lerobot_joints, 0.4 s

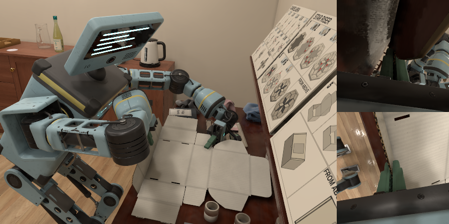R joints 137 21 -90 135 80 -80 29, 359 -2 104, 28 23 -93, 96 -6 27, 3. L joints 125 26 -120 57 8 80 -18, 583 80 67, -37 -90 -22, 0 -24 97, 3. Torso joints 276. Base. Camera 609 -874 669, -18 88 -43, 98 22 4
{"right_j1.pos": 136.9, "right_j2.pos": 20.7, "right_j3.pos": -89.7, "right_j4.pos": 135.4, "right_j5.pos": 80.3, "right_j6.pos": -80.2, "right_j7.pos": 28.8, "right_grip.pos": 2, "left_j1.pos": 124.9, "left_j2.pos": 25.6, "left_j3.pos": -120.0, "left_j4.pos": 57.0, "left_j5.pos": 7.7, "left_j6.pos": 79.9, "left_j7.pos": -18.3, "left_grip.pos": 3, "t1.pos": 276.2, "forward.pos": 0.0, "left.pos": 0.0, "turn_left.pos": 0.0}

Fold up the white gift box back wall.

{"right_j1.pos": 136.6, "right_j2.pos": 21.2, "right_j3.pos": -89.6, "right_j4.pos": 135.7, "right_j5.pos": 79.9, "right_j6.pos": -79.8, "right_j7.pos": 28.8, "right_grip.pos": 39, "left_j1.pos": 124.9, "left_j2.pos": 25.6, "left_j3.pos": -120.0, "left_j4.pos": 56.9, "left_j5.pos": 7.7, "left_j6.pos": 79.9, "left_j7.pos": -18.3, "left_grip.pos": 0, "t1.pos": 276.2, "forward.pos": -0.1, "left.pos": 0.0, "turn_left.pos": 0.0}
